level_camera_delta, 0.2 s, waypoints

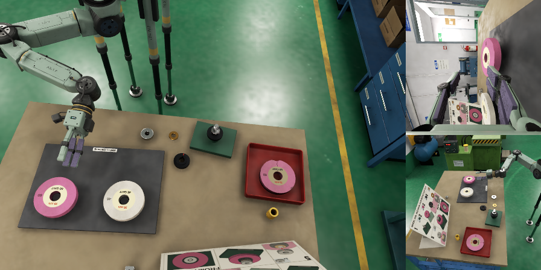R -361 838 372, -13 16 -98, 2 99 16, 56. Camera 951, 6 87 49, 100 -7 0

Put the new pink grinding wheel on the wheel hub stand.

R484531494501497501500
